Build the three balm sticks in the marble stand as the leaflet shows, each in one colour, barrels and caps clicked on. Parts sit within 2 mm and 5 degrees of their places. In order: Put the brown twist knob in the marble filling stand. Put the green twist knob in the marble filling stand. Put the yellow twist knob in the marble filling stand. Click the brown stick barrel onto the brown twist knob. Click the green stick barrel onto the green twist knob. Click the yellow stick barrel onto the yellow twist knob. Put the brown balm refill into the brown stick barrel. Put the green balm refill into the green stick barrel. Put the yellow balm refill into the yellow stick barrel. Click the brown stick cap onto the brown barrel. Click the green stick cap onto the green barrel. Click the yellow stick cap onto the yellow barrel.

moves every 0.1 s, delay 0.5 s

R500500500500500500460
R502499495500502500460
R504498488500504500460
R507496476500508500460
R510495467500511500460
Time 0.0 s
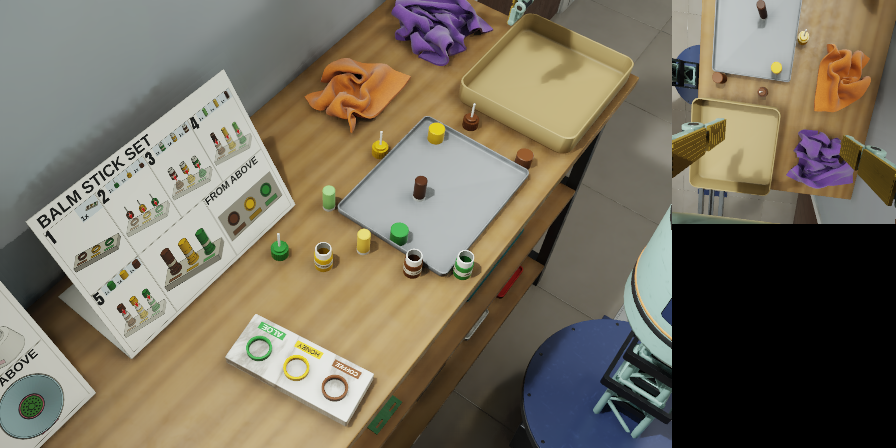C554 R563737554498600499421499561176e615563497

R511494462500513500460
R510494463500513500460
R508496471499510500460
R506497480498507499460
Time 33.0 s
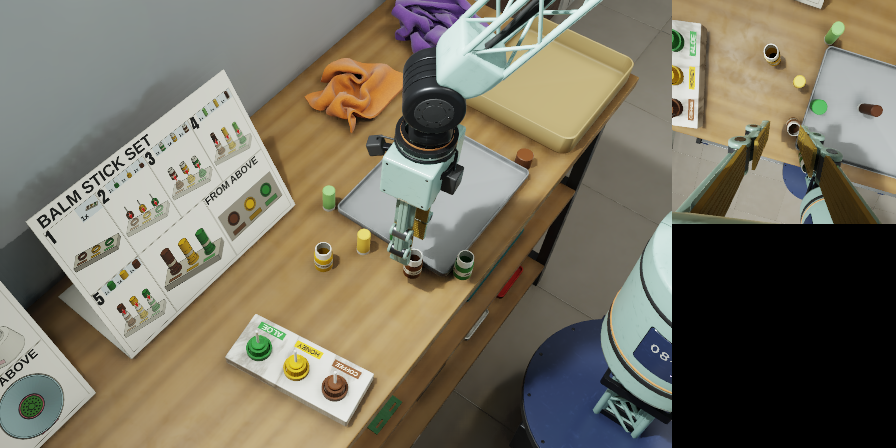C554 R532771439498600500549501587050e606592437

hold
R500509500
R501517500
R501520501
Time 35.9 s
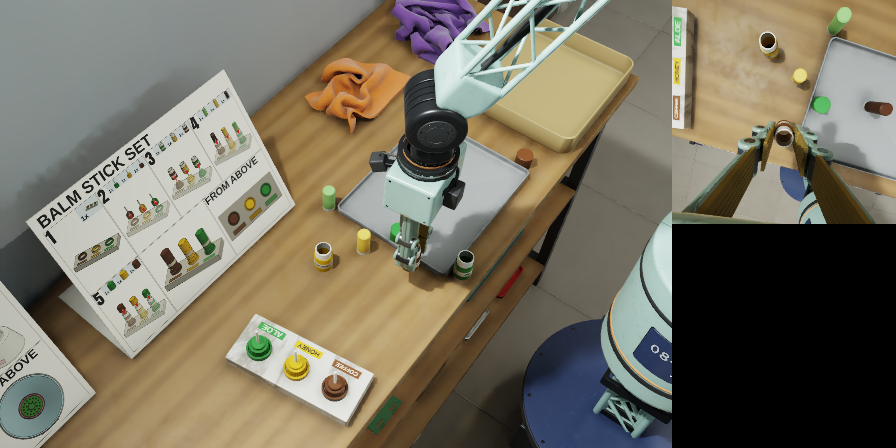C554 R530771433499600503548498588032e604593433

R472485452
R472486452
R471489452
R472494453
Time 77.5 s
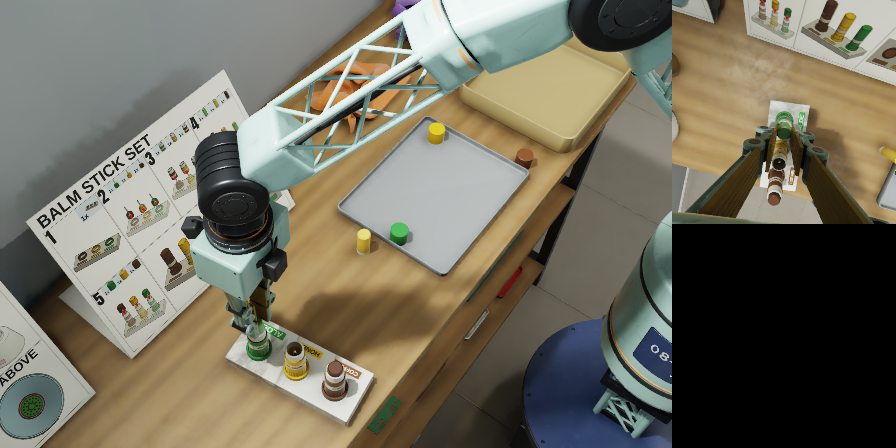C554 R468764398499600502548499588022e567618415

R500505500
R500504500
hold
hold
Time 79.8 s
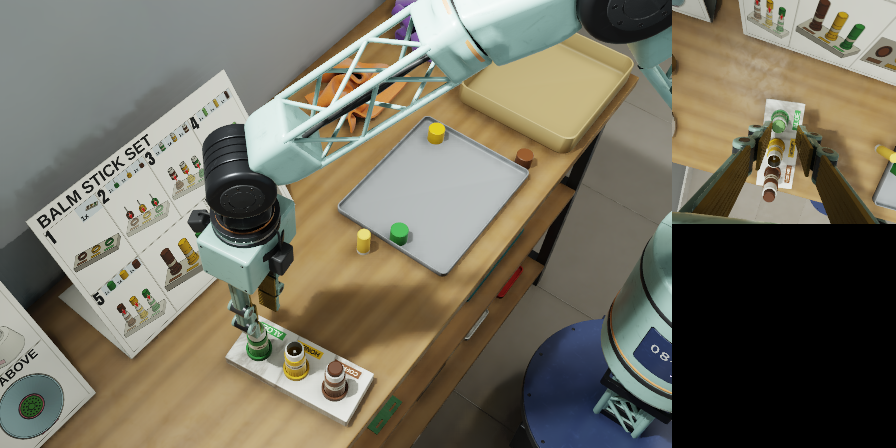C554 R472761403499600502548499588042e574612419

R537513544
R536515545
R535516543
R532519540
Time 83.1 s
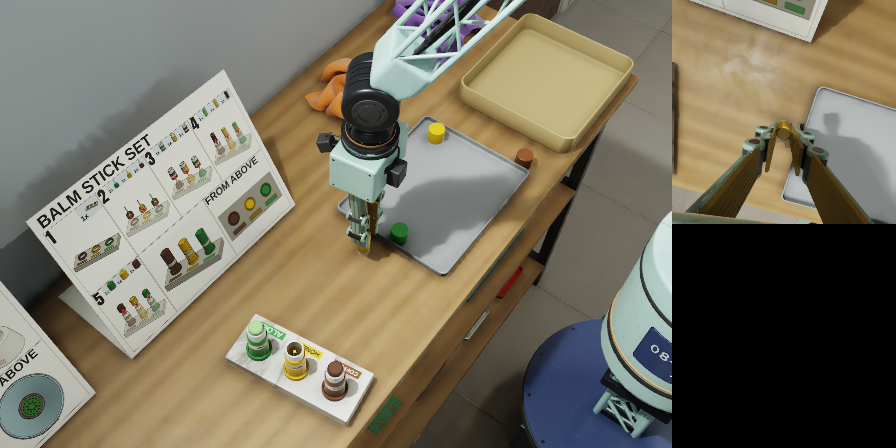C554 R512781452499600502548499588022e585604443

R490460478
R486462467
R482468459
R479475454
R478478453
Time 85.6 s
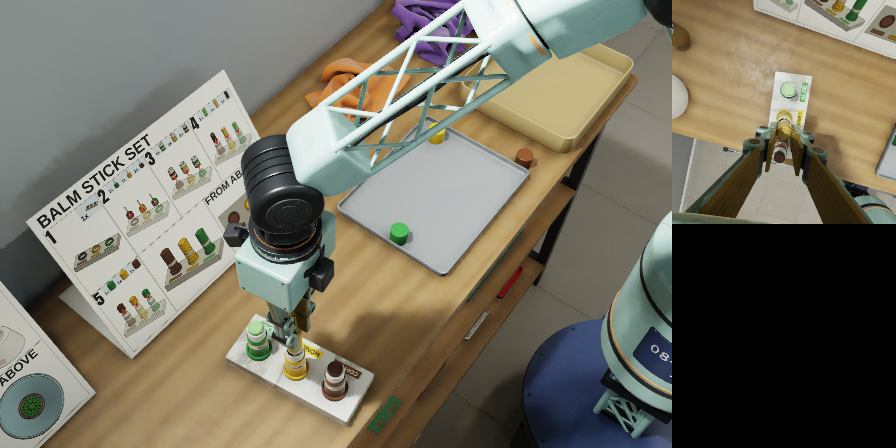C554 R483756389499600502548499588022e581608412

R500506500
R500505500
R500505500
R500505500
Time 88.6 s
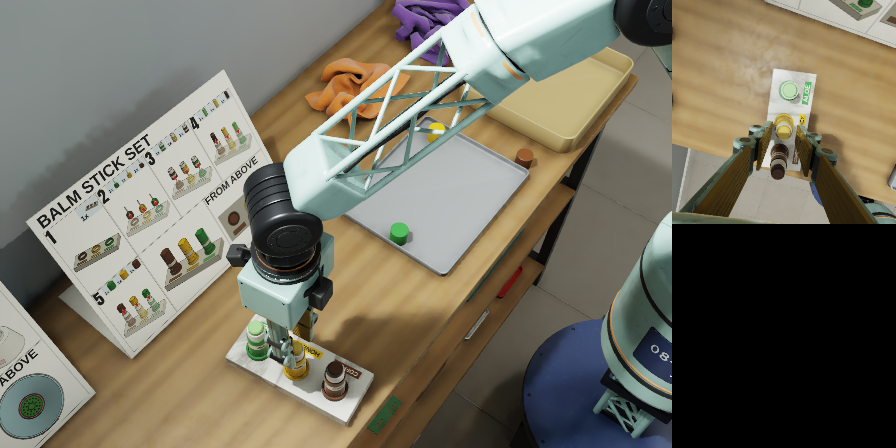C554 R483768389499600502548499588043e575612411

R515472516
R526475526
R535484535
R538492540
R539500541
R540503542
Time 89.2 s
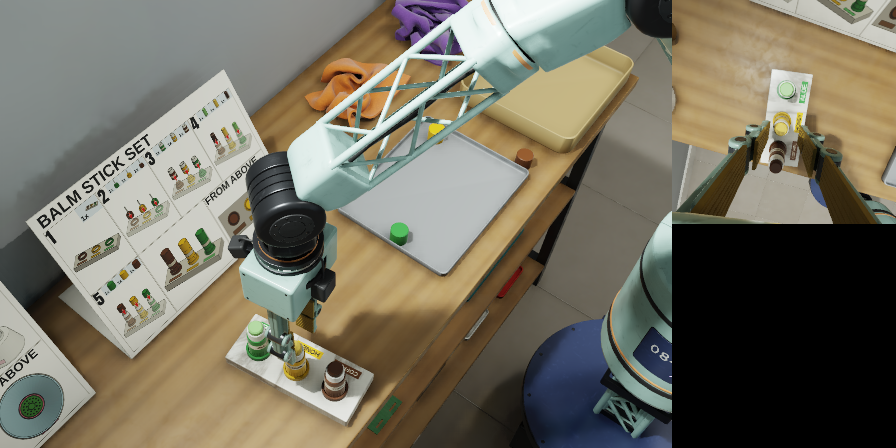C554 R485762392499600502548499588050e580608413

R540505542
R539506543
R539505542
R541505542
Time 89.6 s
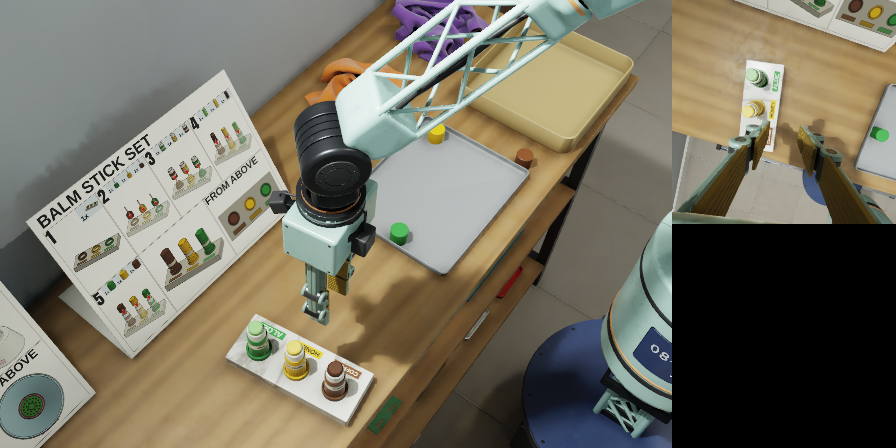C554 R500757407498600501548500588050e594599421

R541505542
R540506542
R539506542
R539506541
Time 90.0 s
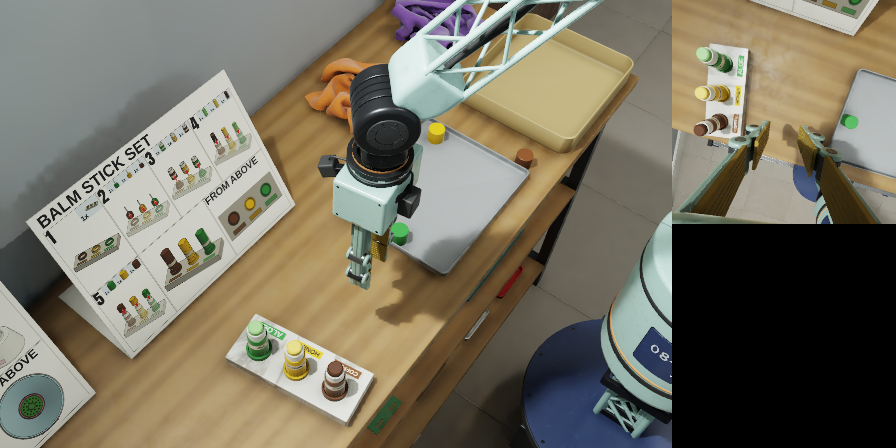C554 R516760424498600500548501588050e604593430

R540505542
R540506542
R540505542
R540506541
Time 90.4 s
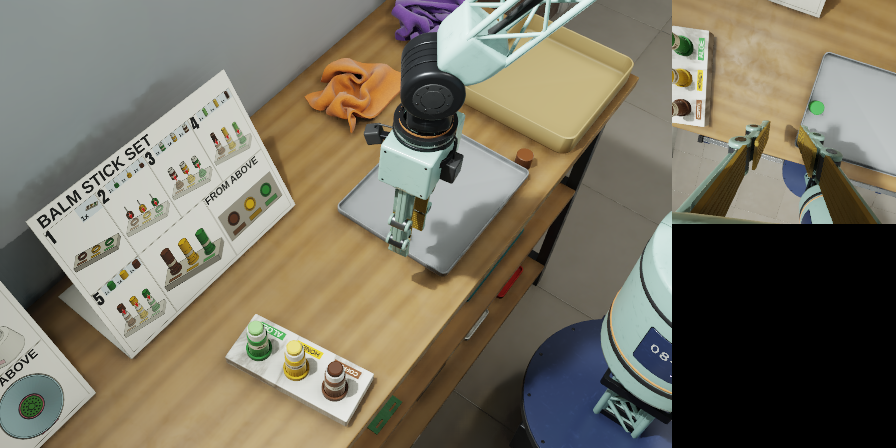C554 R533762441498600500548501588050e614589437

R540505541
R540505542
R540506543
R539507542
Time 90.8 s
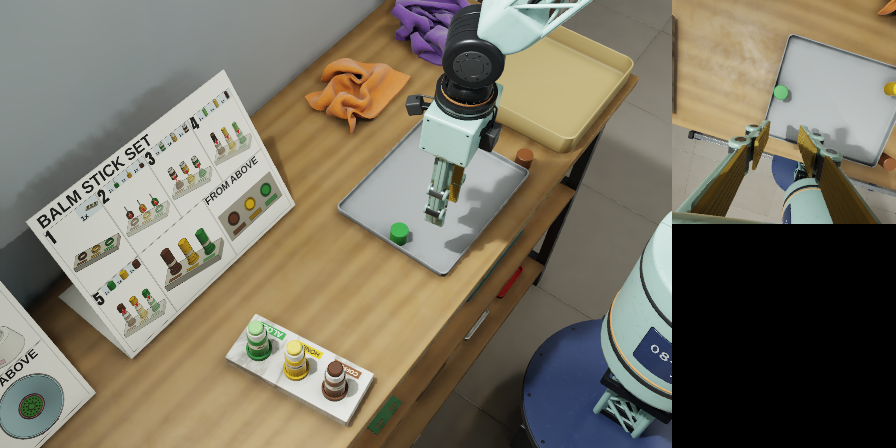C554 R549764458498600500548502588050e623586444

R539507541
R539508542
R540511542
R538516541
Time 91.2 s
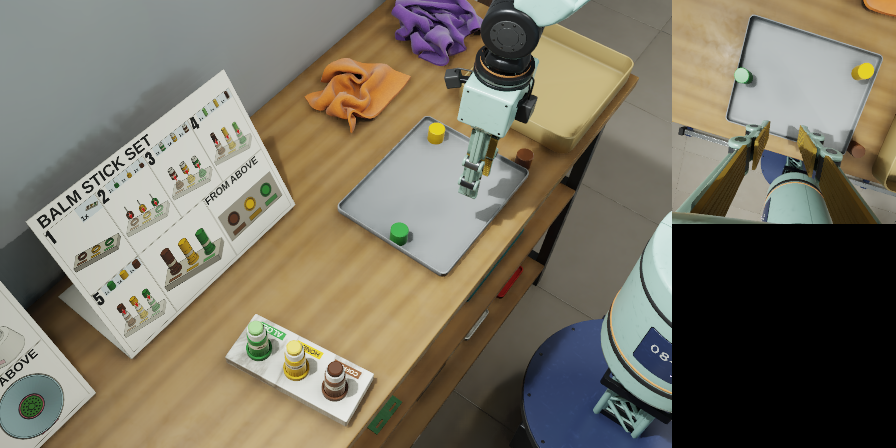C554 R565766475497600499548502588050e630585451

R534523536
R527527529
R517527518
R509521508
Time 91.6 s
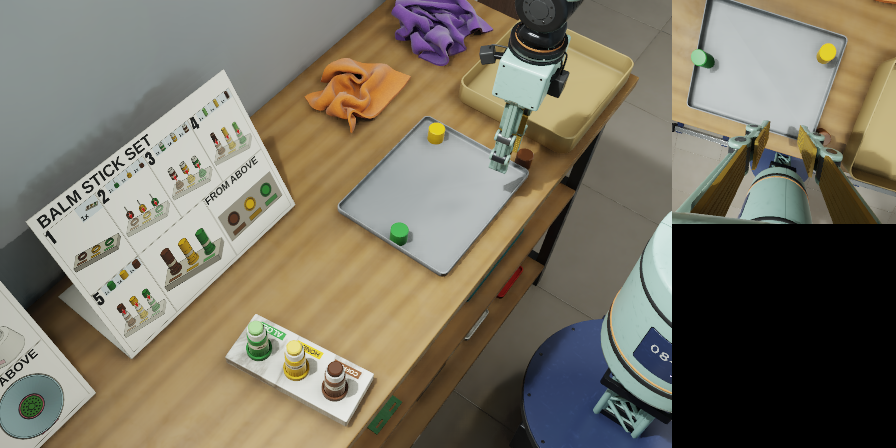C554 R581769492497600499548502588050e635584459

R502512502
hold
R500501501
hold
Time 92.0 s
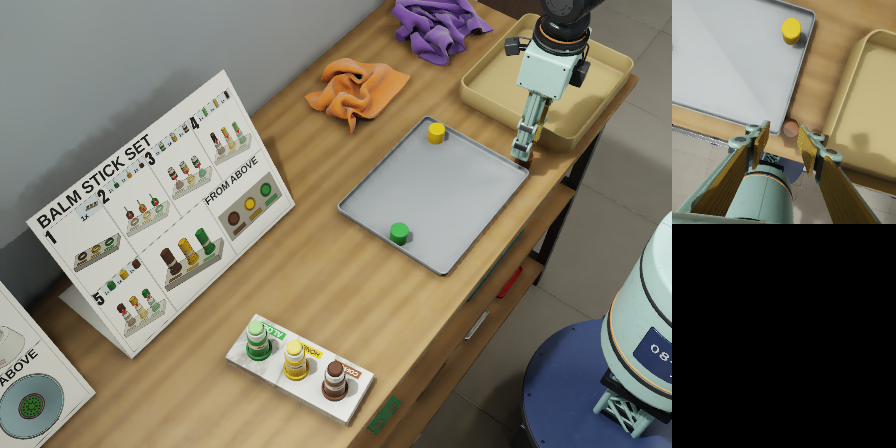C554 R592779504497600499548502588050e632588471

hold
hold
R500506500
R501511501
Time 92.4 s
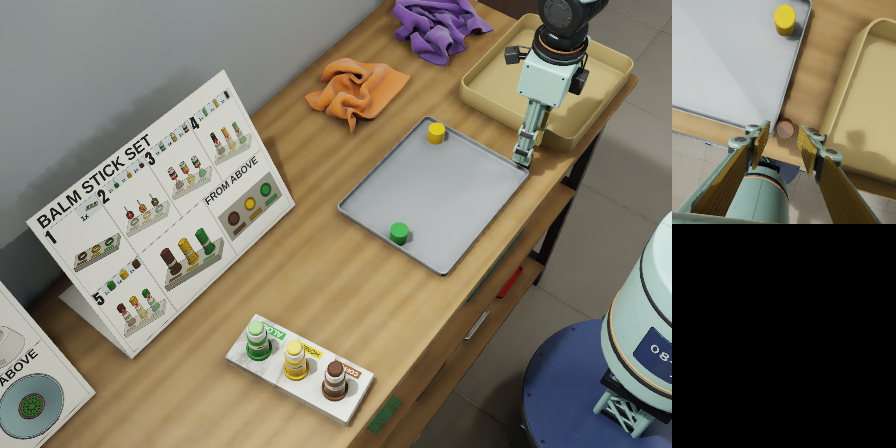C554 R593782505499600501548499588050e629589473

R501513501
R501509500
R500506500
R500503500
R500501500
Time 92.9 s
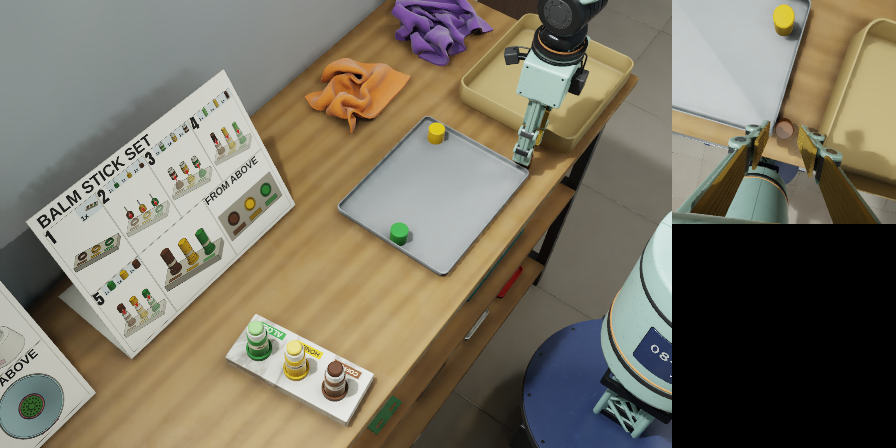C554 R593784505499600502548499588050e627590475

hold
R499500500500500500460
R500500500500500500460
R500500500500500500460
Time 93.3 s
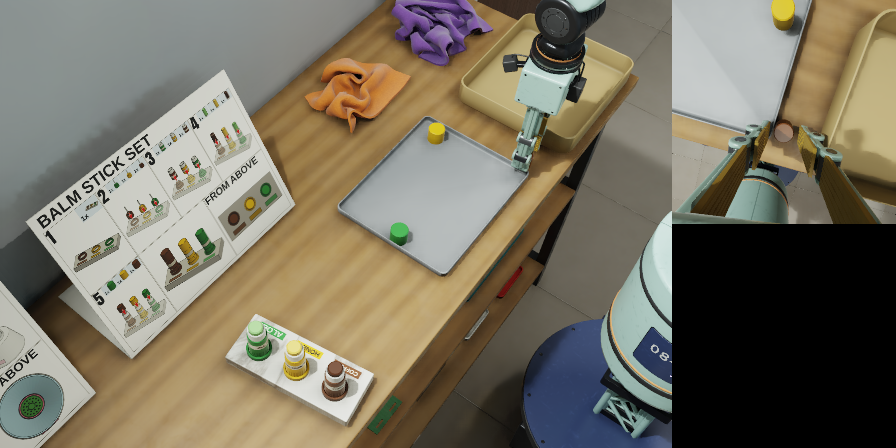C554 R593787505499600502548499588050e624592477

hold
R500500500500500500462
hold
hold
hold
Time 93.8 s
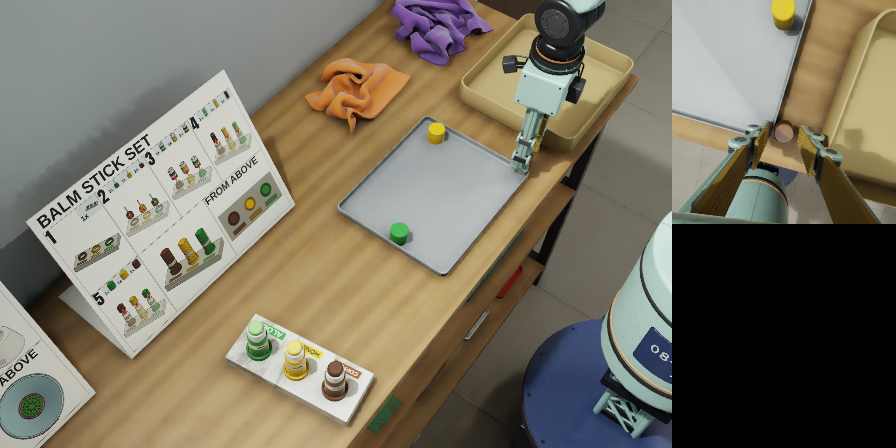C554 R593788505499600502548499588045e624592477

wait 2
R500489500
R499477500
R497463495
R492458489
R483460477
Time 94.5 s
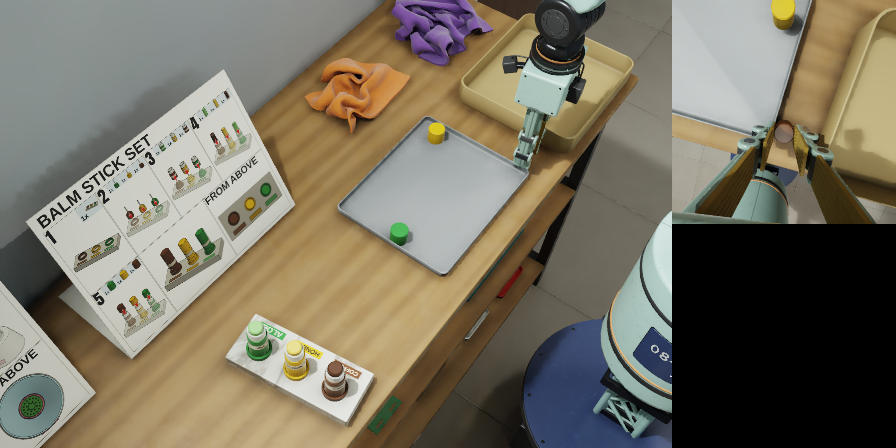C554 R593788505499600502548499588032e624592477

R474468467
R468479459
R466485456
R465491454
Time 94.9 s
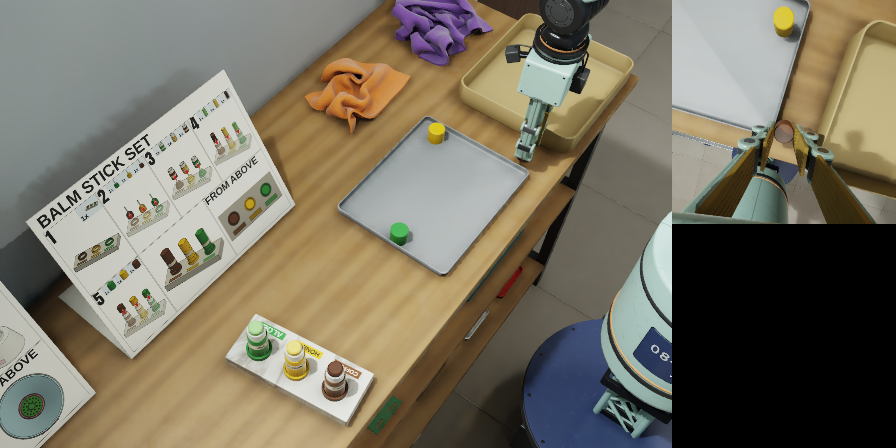C554 R592777504499600502548499588032e635586465

R465493453
R465494453
R466495454
R466495454
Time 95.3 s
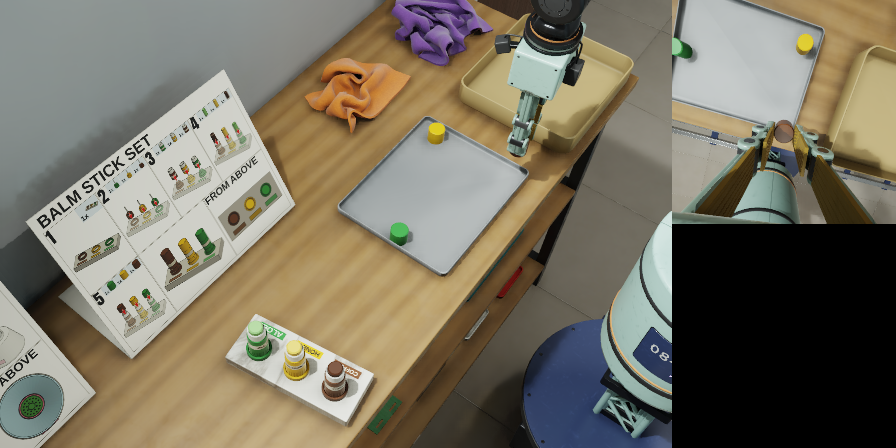C554 R582765491501600505548496587032e639583452

R466495453
R465494453
R465494454
R465495454
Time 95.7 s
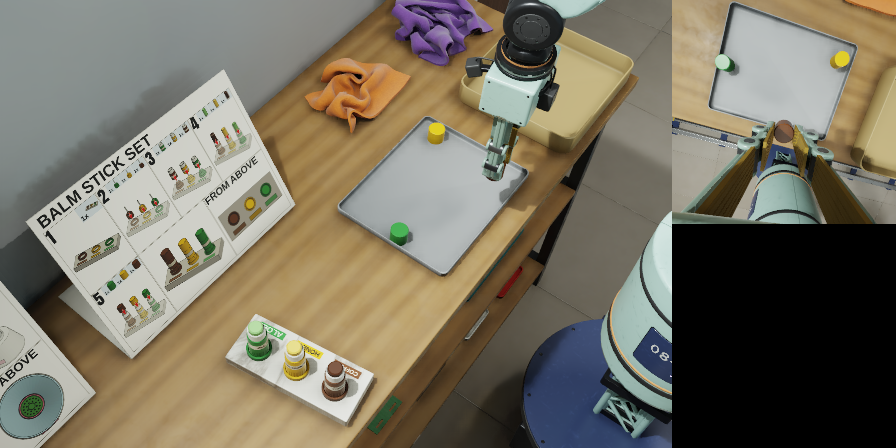C554 R567761472501600505548495587032e635583445

R466495454
R466495454
R466494454
R465495453
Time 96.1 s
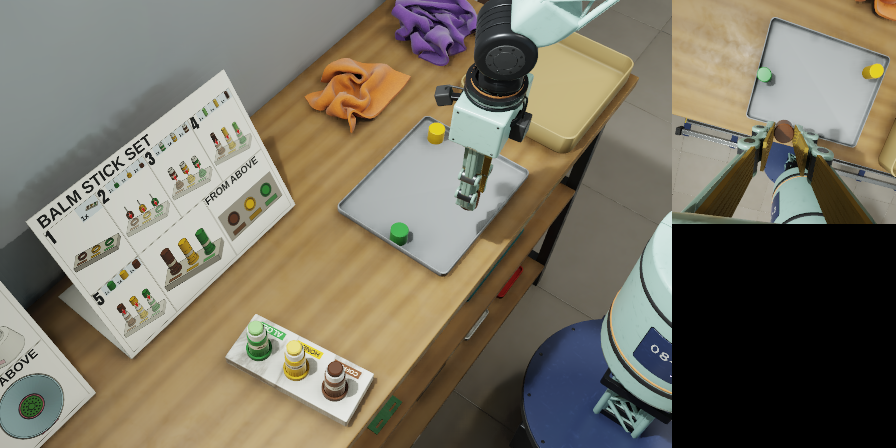C554 R553759454500600505548496587032e628584439

R465494452
R466495453
R465495454
R465495454
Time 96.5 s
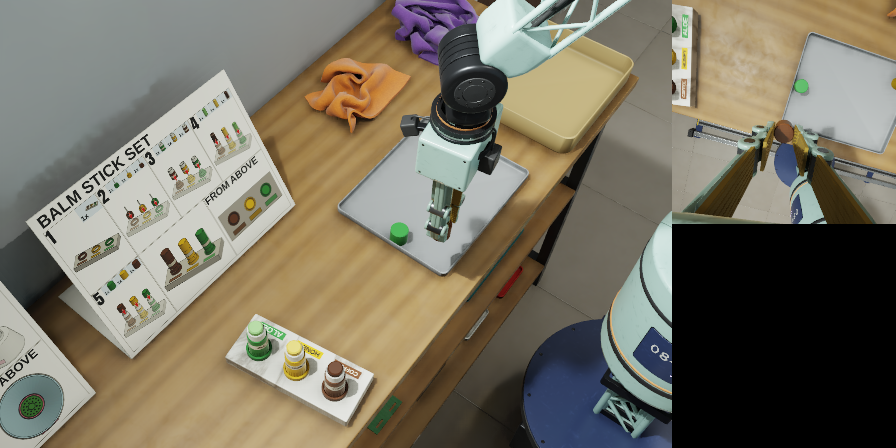C554 R540756435500600504548496588032e621587432

R465495454
R466496453
R466498453
R467505453
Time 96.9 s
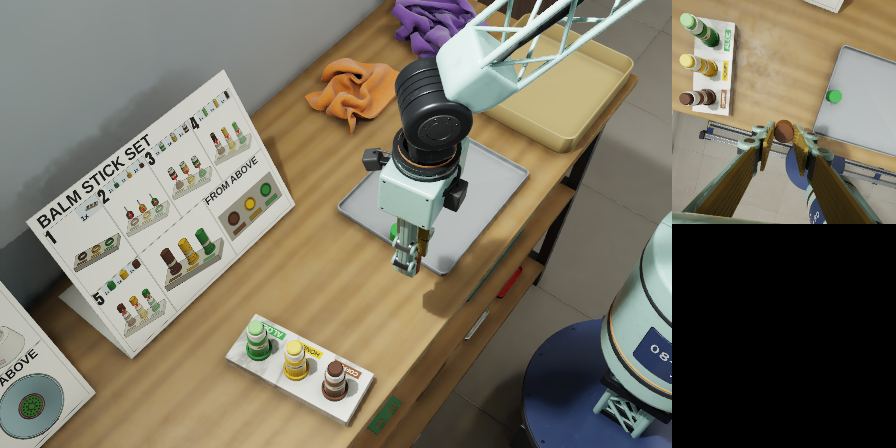C554 R526753416500600504548497588032e611590425

R470512456
R476521466
R484525478
R492523489
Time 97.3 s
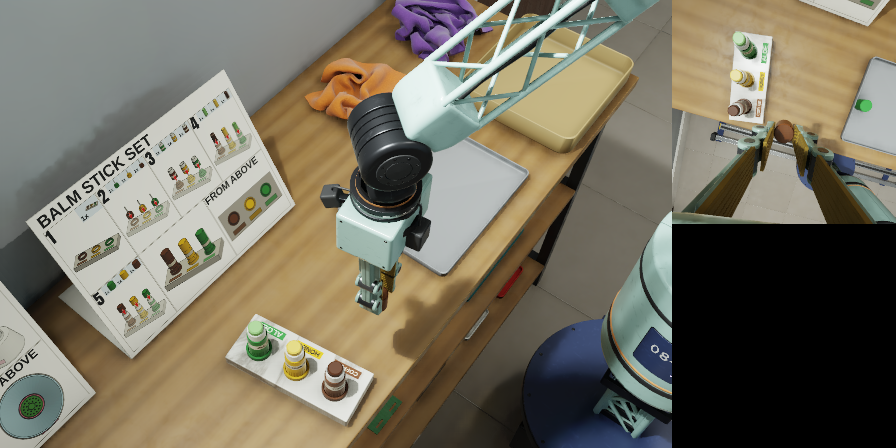C554 R512751398500600503548497588032e602595416

R497516495
R499509499
hold
hold
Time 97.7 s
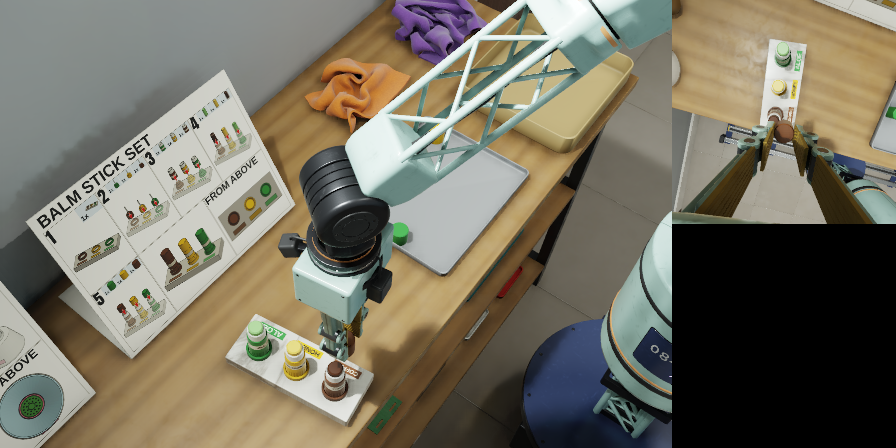C554 R501756382501600503548497588032e590603408

R501500500
hold
hold
R500501500
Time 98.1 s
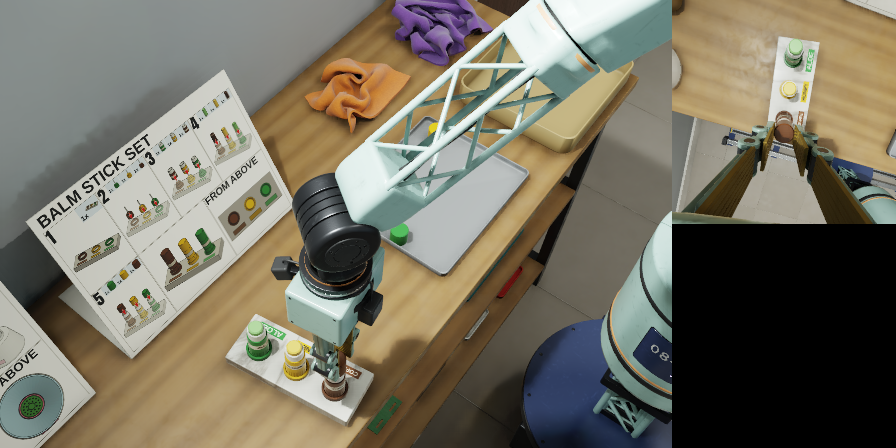C554 R499762380499600502548499588032e588604407

R500502500
R500504500
R500505500
R500505500
R500505500
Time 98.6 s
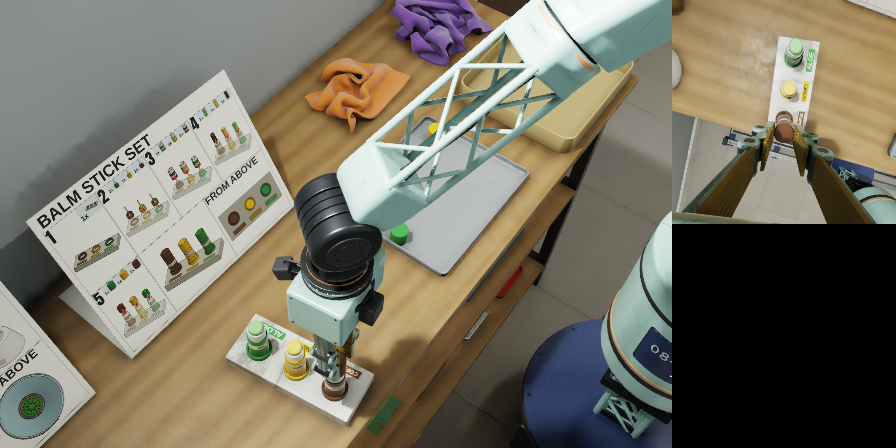C554 R499762380499600502548499588032e588604407

R500505500
R499506500
R500505500
R500505500
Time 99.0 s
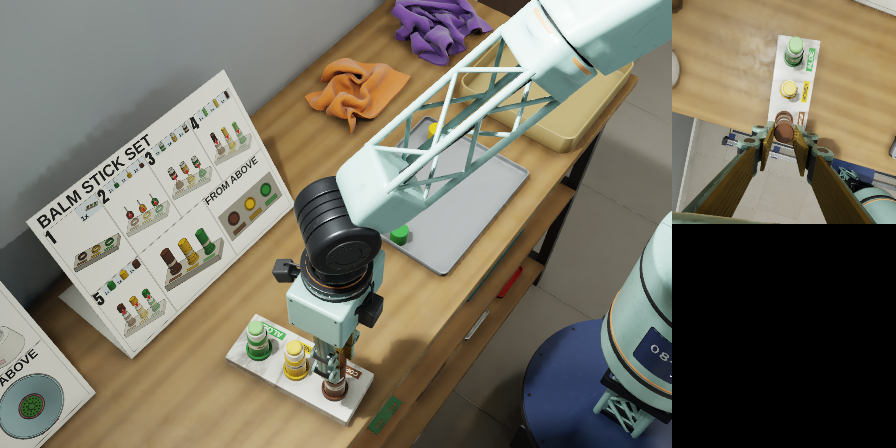C554 R499764380500600502548499588032e587604407

R500505500
R500506500
R500506500
R500507500
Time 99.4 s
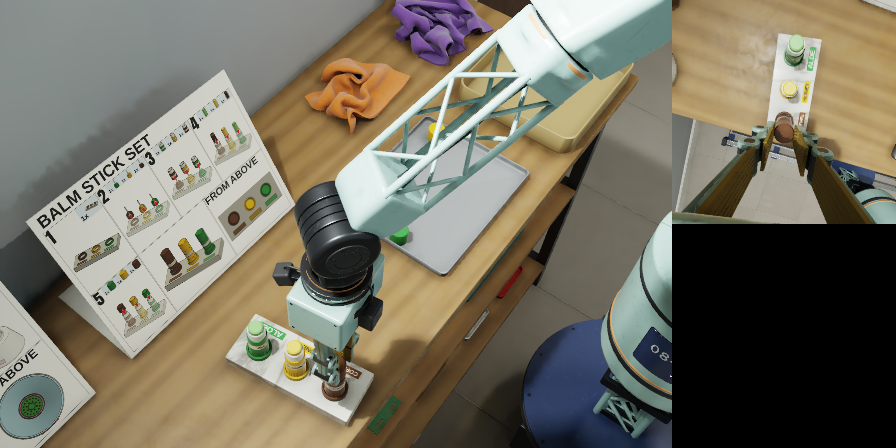C554 R499766380499600502548499588032e586605407

R500508500
hold
hold
R500504500
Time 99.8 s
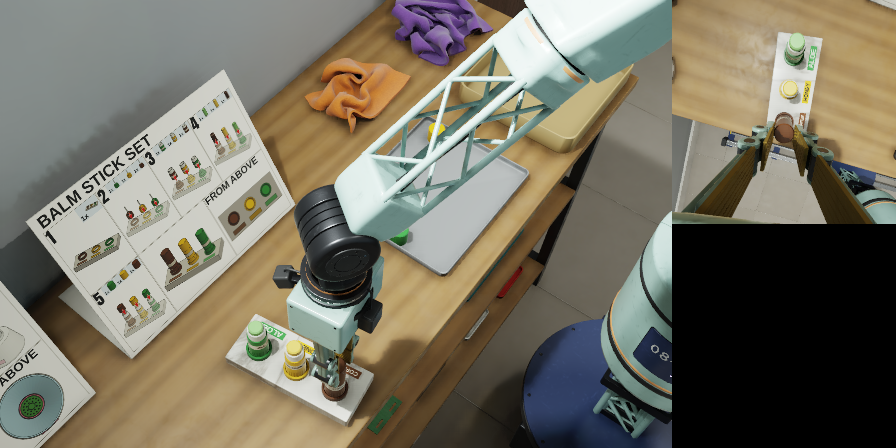C554 R499767380499600502548499588032e586606407

R500500500500500500517
hold
hold
hold
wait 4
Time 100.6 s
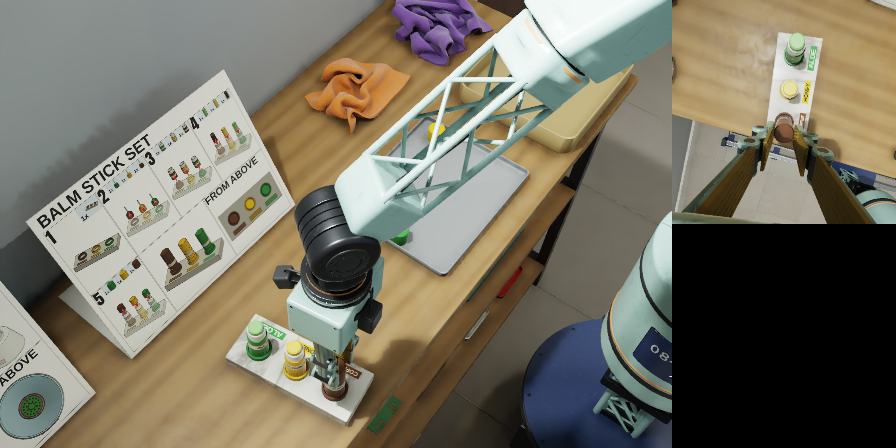C554 R499768380499600502548499588040e586606407

R501489501
R502479504
R506473516
R510478528
R515486541
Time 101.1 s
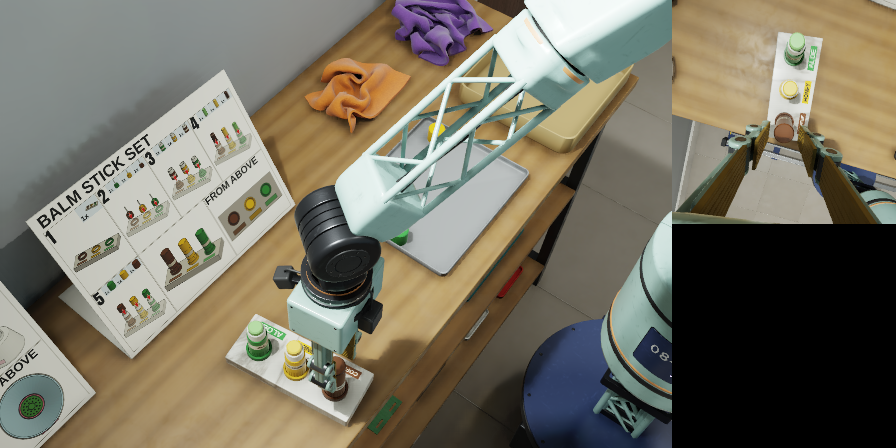C554 R499767380499600502548499588050e586606407

R518496548
R519505552
R519509552
R519511552
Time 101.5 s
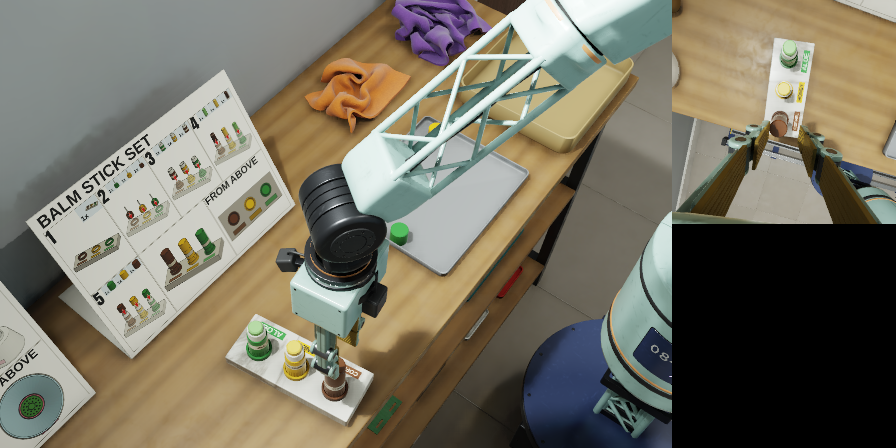C554 R501759386499600502548499588050e592601411

R519513552
R520513551
R520513551
R520513551
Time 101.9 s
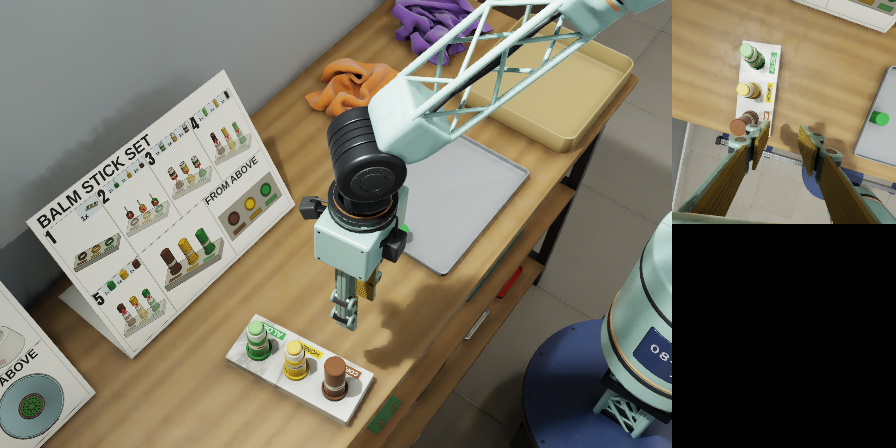C554 R509759406498600500548501588050e598597421

R519514550
R518516549
R517519548
R516524543
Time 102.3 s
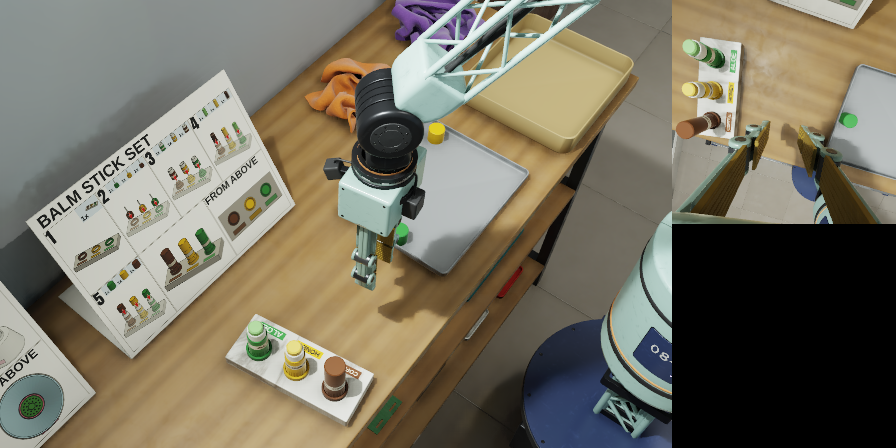C554 R517764427499600500548501588050e601595431

R513527534
R508525521
R505519511
R502511504
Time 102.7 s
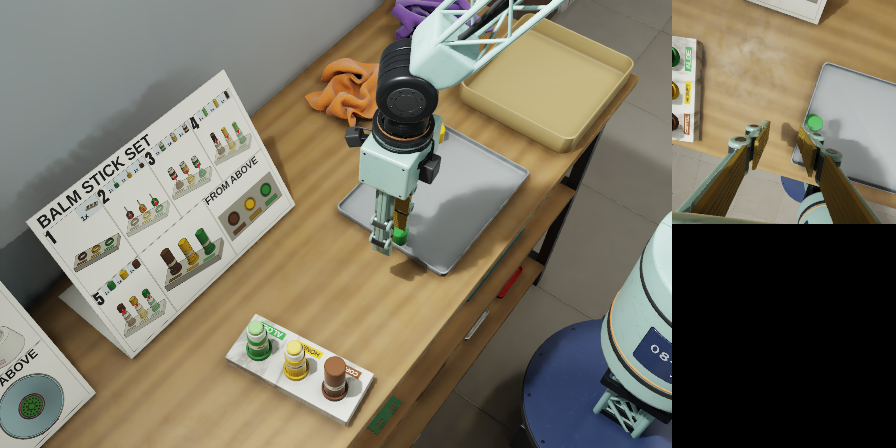C554 R524770448499600500548501588050e601595441

hold
hold
hold
R500506500
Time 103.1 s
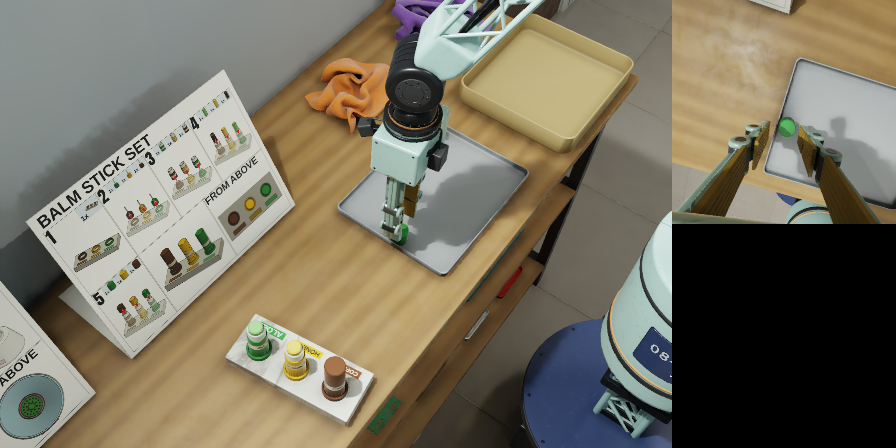C554 R528780458499600500548500588050e595598447

R500512500
R500513500
R501510500
R500506500
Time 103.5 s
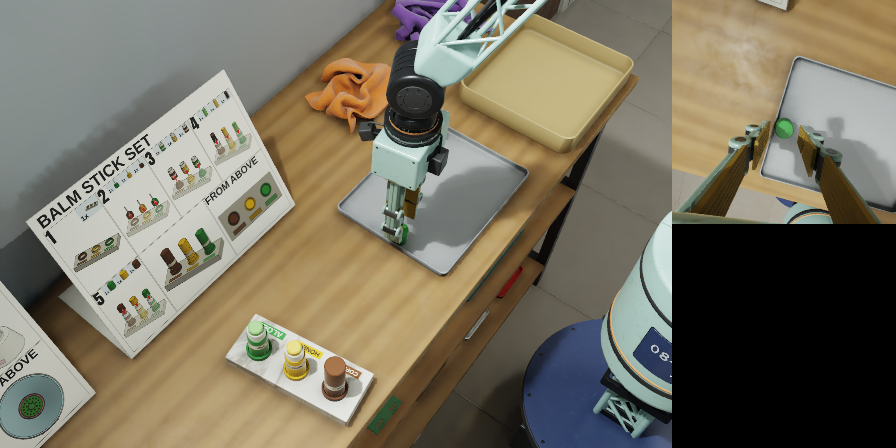C554 R528781458499600501548499588050e595599447

R500504500
hold
R500500500500500500460
R500500500500500500460
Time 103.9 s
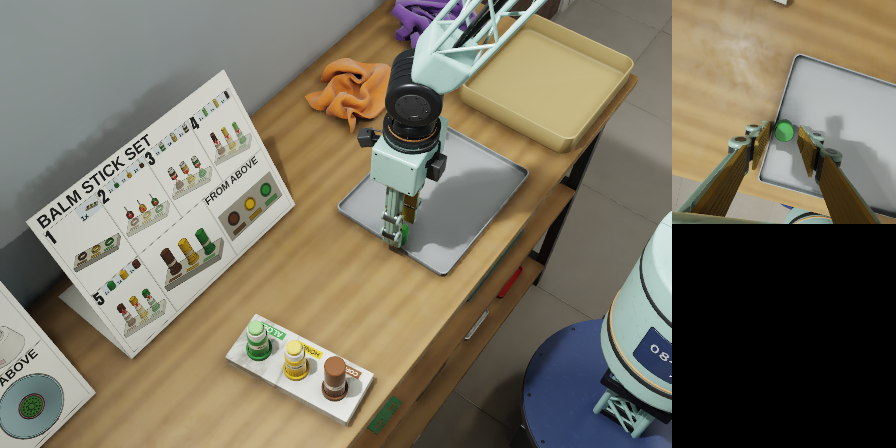C554 R528785458499600502548499588050e591601447

R500500500500500500460
R500500500500500500460
R500500500500500500467
hold
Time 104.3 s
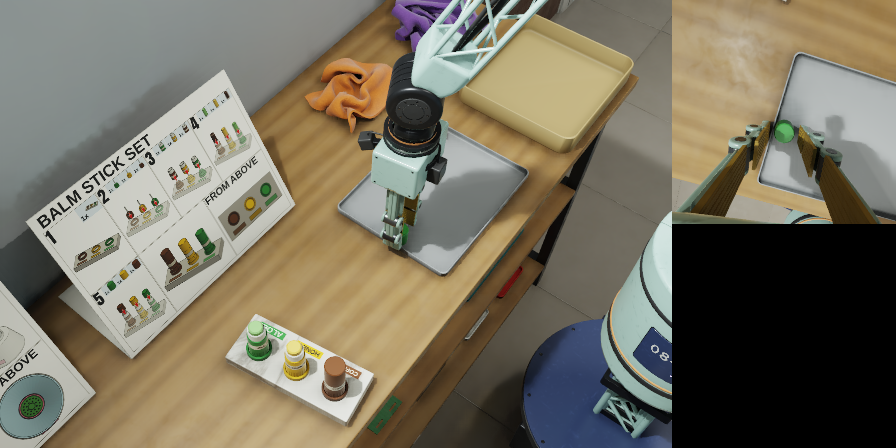C554 R528786458499600502548499588050e590601447

hold
hold
R499490499
R498478497
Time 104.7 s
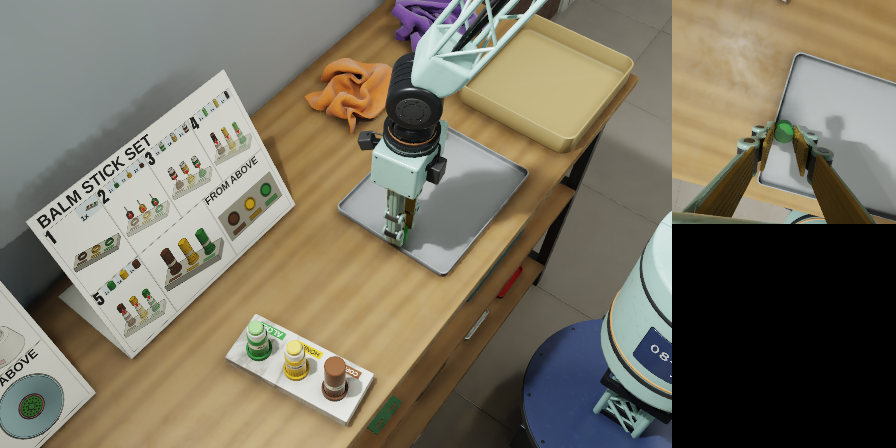C554 R528787458499600502548499588032e590601447

R492466491
R483463484
R474464475
R468470469
R464477464
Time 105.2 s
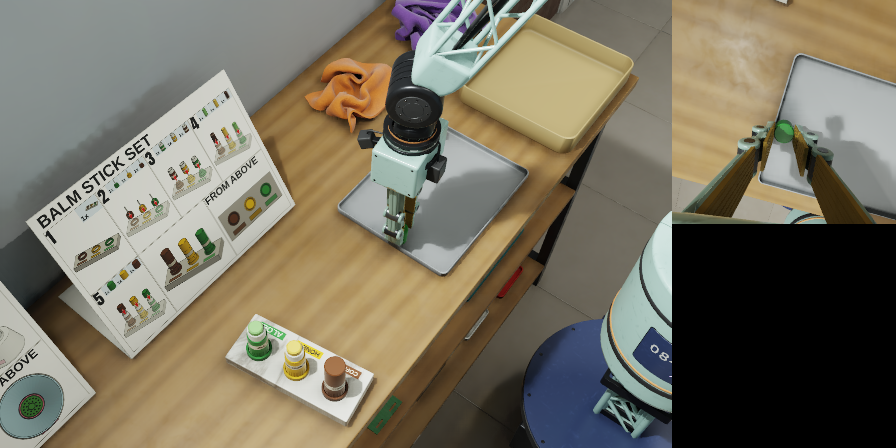C554 R528782457499600502548499588032e593599446

R463482463
R462485462
R462487462
R461489462
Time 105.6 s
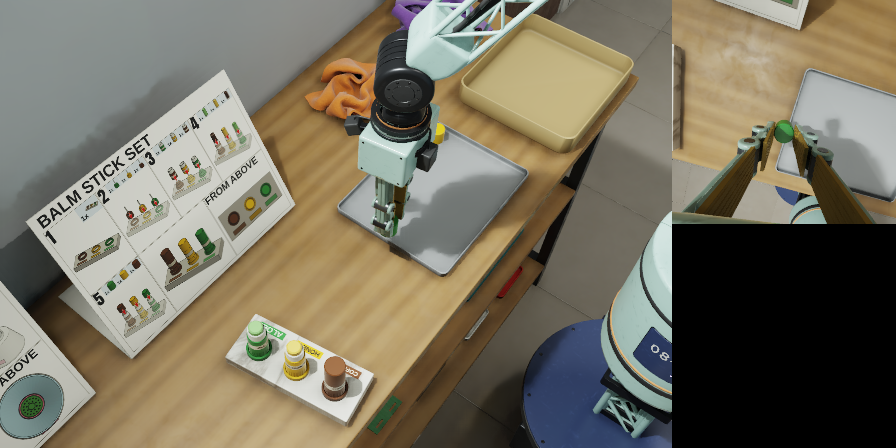C554 R519768448500600503548498588032e599596440

R461488462
R460487462
R460487462
R460489462
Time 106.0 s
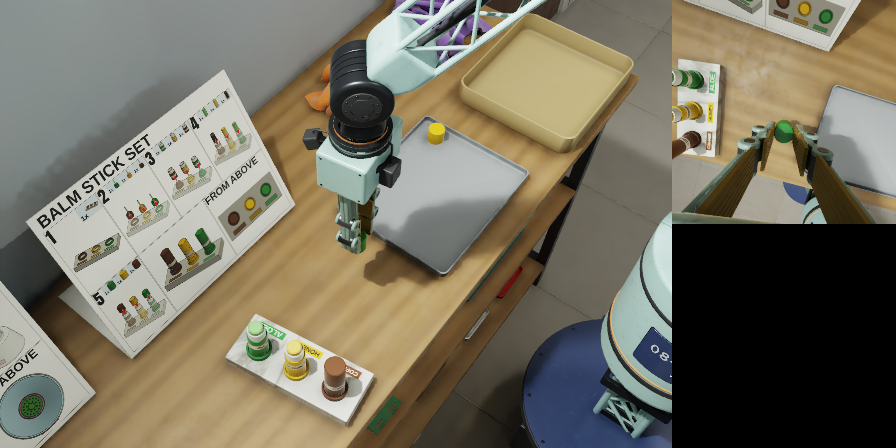C554 R504761433500600503548497588032e593599433

R460493462
R461499461
R463506464
R471516472
